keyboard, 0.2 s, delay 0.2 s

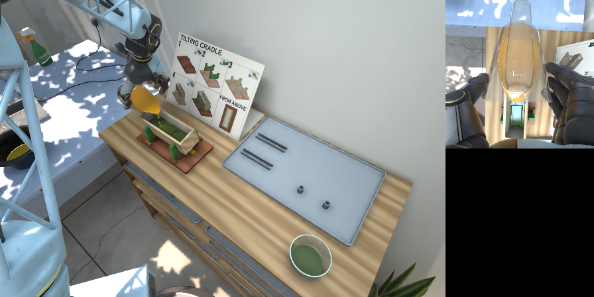R -299 542 697, -29 93 24, 63 0 77, 109, tips 0 -71 176, 30 56 178, 0 62 178, -30 59 178. Base. Camera 756, -3 78 63, 100 4 0

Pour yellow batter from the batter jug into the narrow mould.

> x15
